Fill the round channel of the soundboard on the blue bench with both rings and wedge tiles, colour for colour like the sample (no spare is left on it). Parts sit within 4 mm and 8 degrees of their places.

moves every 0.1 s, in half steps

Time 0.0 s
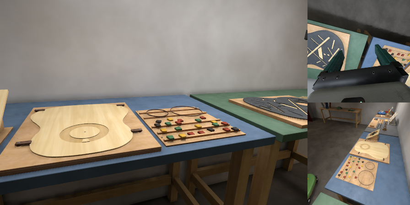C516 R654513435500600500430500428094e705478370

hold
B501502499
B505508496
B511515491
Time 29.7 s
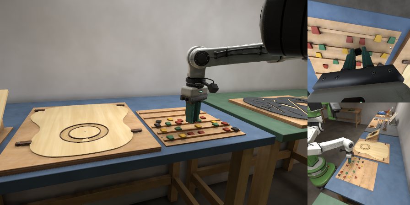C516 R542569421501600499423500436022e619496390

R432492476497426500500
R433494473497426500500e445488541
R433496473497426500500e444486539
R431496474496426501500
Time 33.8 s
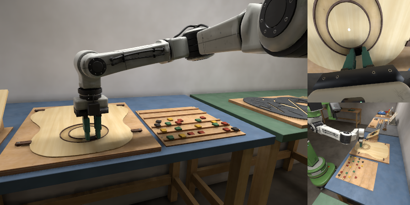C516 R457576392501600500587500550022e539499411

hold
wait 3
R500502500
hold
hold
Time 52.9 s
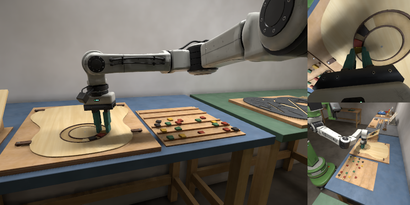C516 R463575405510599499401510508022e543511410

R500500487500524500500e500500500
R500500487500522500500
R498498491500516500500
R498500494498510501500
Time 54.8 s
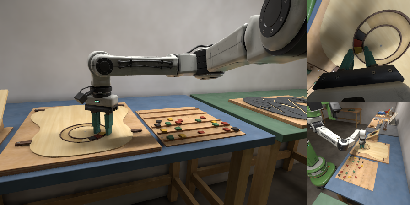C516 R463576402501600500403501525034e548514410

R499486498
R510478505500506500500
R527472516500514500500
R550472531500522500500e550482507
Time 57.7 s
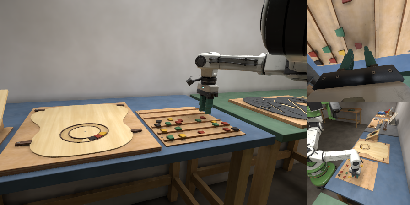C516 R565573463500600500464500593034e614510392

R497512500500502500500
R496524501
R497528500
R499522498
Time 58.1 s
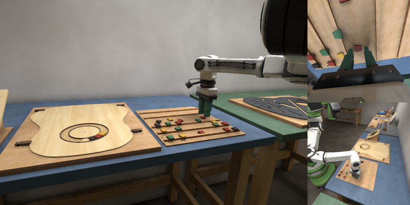C516 R564577463500600500465500594034e613513392

R499514498
R499508498
hold
hold
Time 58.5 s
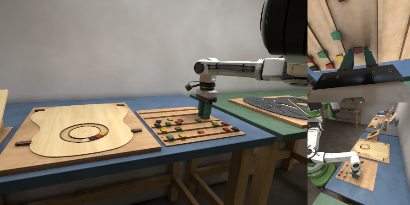C516 R564579463500600500465500594034e612514392

R500500500500500500479
hold
hold
hold
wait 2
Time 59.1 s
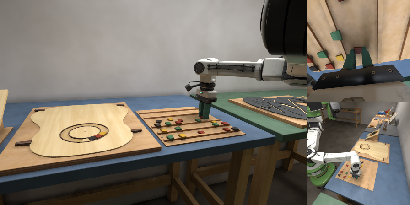C516 R564579463500600500465500594022e612514392

hold
hold
R500488500
R499478498
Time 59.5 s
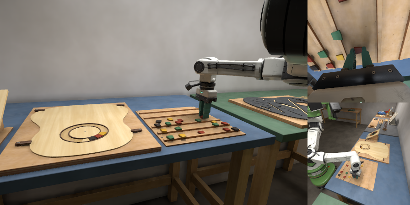C516 R564579463500600500465500594022e612514392

R492470494
R481466490500498500500e503482503
R462470480500490500500e498482507
R439476468499482498500e491486511
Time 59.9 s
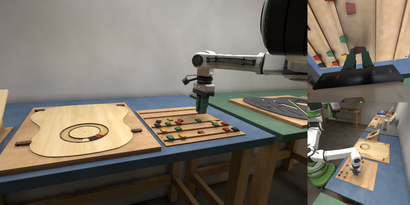C516 R558572460500600500460500592022e613511393

R419482456499472498500e483492514
R406482448500466497500e473494520
R400488443500464497500e464496525
R397492443497464497500e456496529
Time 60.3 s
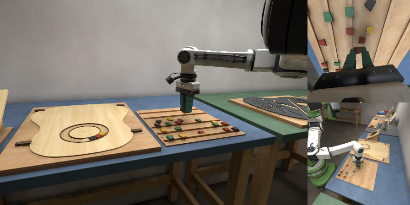C516 R538569448503600501439501579022e607509397

R400496446497464497500e451496531
R401496448499464498500e443496532
R400496446499464498500e438496532
R398496445499464498500e432496531
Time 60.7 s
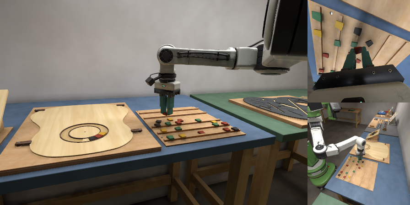C516 R516568437504600500420503560022e595508404

R398498445497464497500e424498530
R400500446497464497500e418500527
R400500446499466498500e413498524
R401502445499466498500e412498520
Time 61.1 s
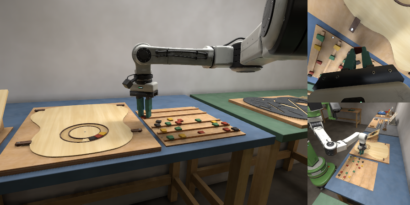C516 R495568425507600501407506537022e578508409

R401504445497464497500e408502515
R401508445497464497500e401502510
R405508447497464497500e405500505
R413510453497464497500e411498500
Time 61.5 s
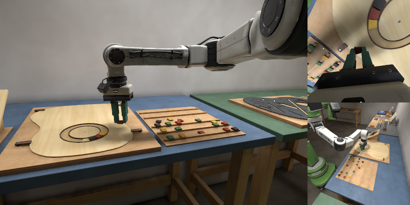C516 R474570413509600501401509511022e557508412

R431512464499466498500
R448512473497468500500
R466510482497476500500
R478508490499486498500
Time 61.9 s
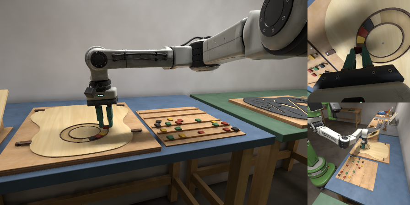C516 R464572408510599501401510491022e544508411

R490506495
R497504500500498500500
hold
hold
hold
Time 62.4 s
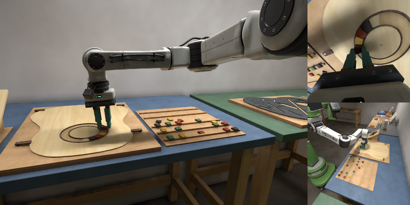C516 R463573408510599501401510488022e543509410

R500504497
R500510497
R500510497
R499508498500502500500
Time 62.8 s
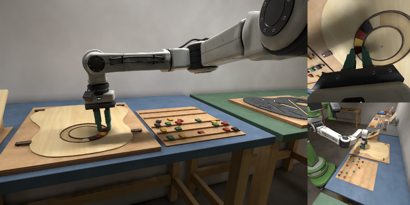C516 R463575407510599501401511488022e543510410

R497504497500504500500
R497502497501506502500
R497500497500506506500
R499502498499506511500
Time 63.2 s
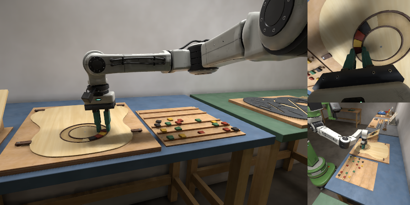C516 R462576407508600501401508493022e543511410

R502502499499504514500
R503502500499502511500e525504502
R502500499
hold
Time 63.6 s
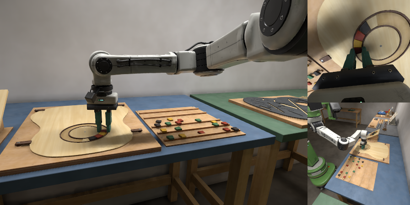C516 R463576407501600500400501494022e548512410

hold
R500500500
R500500500500500500515
R500500500500500500512
hold
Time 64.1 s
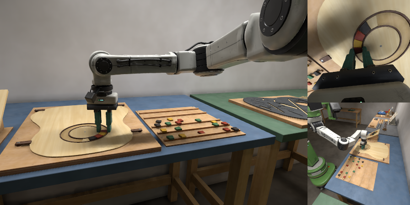C516 R463576407501600500400501494025e548512410

hold
R500498500
R500490500
R503480503500502500500
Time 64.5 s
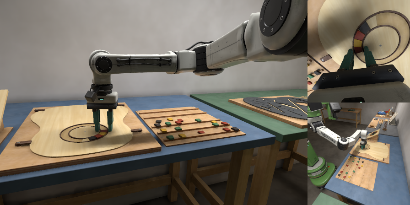C516 R463575407501600500400501494034e548512410

R516474513500506500500
R532470523500508500500
R549472537500510503500
R565478550501512502500e565482505
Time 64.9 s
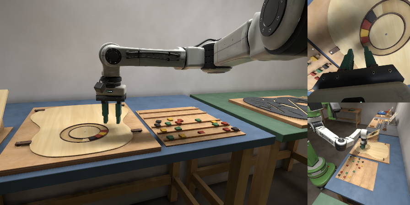C516 R471569413500600500400500501034e555509411

R576484556500512500500
R579486559500512500500
R579490559500512500500
R576494559500512500500e566492491
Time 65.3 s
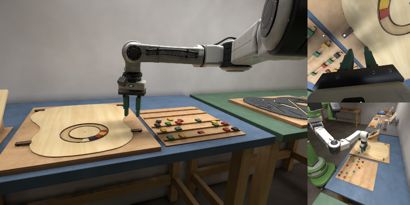C516 R487566426500600500400500510034e570508411

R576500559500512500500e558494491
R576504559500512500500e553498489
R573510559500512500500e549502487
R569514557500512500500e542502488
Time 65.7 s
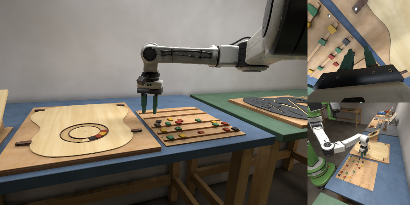C516 R503568439500600500402500519034e583507408

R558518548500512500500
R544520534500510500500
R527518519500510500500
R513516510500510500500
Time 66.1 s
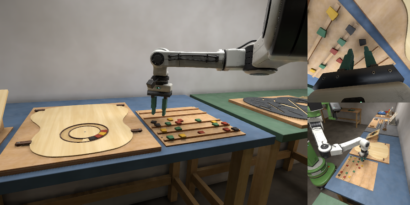C516 R511572445500600500403500525034e588509406

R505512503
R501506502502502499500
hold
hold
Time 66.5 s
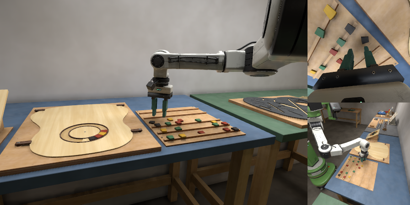C516 R512573446500600500404500528034e588510406

hold
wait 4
R495492497
R486488493
R475492489500498500500
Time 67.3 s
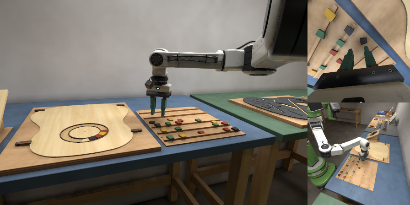C516 R510572445500600500404500528034e587509407

R470498489
R474504491500498500500
R482508494e487500503
R492508496e494496502
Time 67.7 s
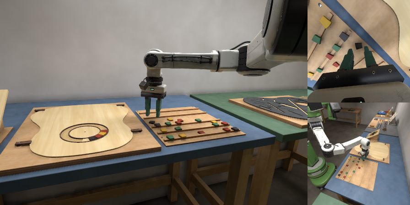C516 R505573443500600500404500527034e583510408

R497504497e500500500
R499502498
R500500500
hold
hold
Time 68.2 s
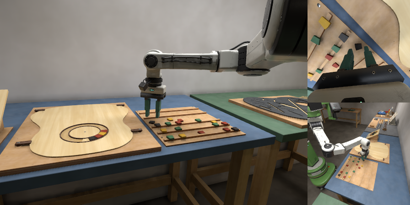C516 R505573443500600500404500527034e583510408

R500512500500498500500
R501524502
R501526502
R502520499
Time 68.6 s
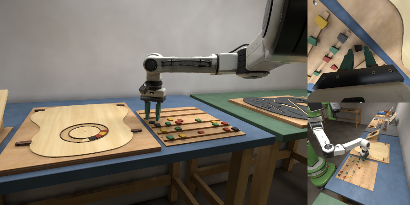C516 R505577443500600500403500526034e583512407

R500512497
R500506500
hold
hold
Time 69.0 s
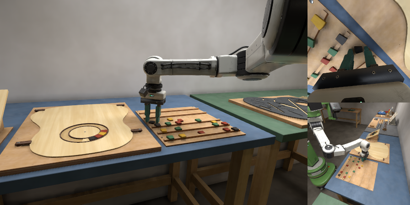C516 R505579443500600500403500526034e583513407

R500500500500500500479
hold
hold
hold
hold
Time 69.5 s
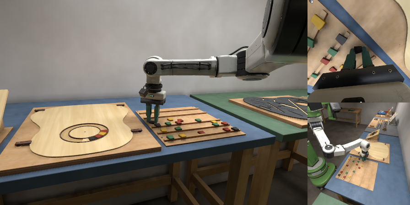C516 R505579443500600500403500526022e583513407

hold
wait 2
R500488500
R499478498
R493468495
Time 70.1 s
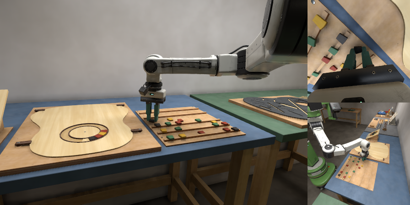C516 R505577443500600500403500526022e583512407

R487464490500498500500e495476507
R466464479500490500500e481472511
R446468464500480497500
R426476450500470494500
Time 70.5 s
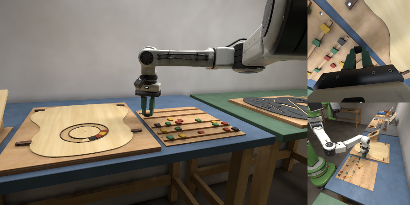C516 R498570438501600500402501518022e578508409

R413482440500464494500
R404490432500462494500e412488514
R398500429500462494500e406488509
R404506432500460494500e403494503
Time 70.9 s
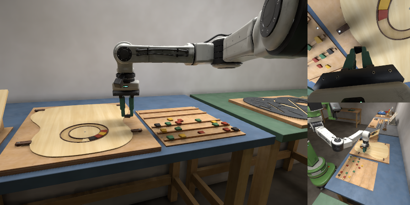C516 R478568424505600502401505491022e560505412

R416510440500460494500e411500497
R434512453500464494500e430500494
R453514466499468496500
R472514479500478497500
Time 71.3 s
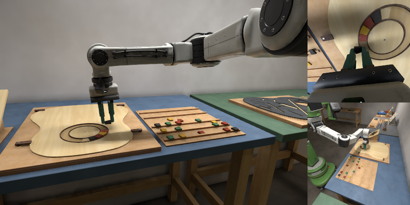C516 R464570415509600504406509467022e544505411

R484514487500486497500
R493510495
R497506500500498500500
hold
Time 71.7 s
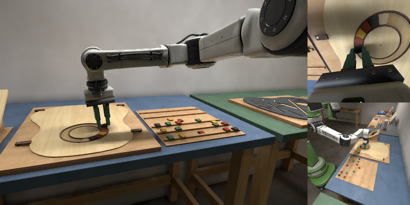C516 R461573412510599504410511459022e541506410

hold
hold
R503506500
R501512502
R501512502
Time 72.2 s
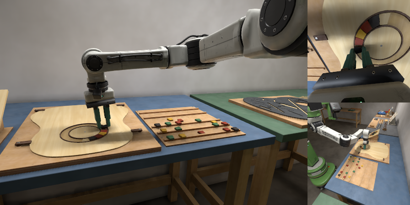C516 R461574413510599504410511458022e541507410

R500508500500502500500
R500502497500504500500
R497500497498506501500
R499502496498506507500
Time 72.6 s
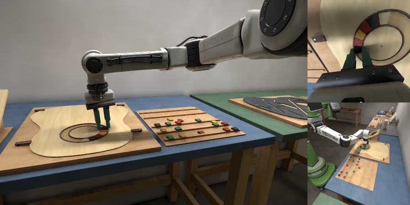C516 R461575412510599504409510460022e541508410

R500502497496506511500
R503502497495504512500
R502502499495502510500
hold
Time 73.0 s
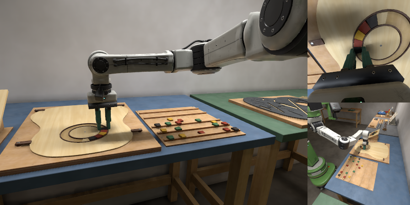C516 R461576412502600501407502464022e546511410

hold
hold
hold
R501502502
hold
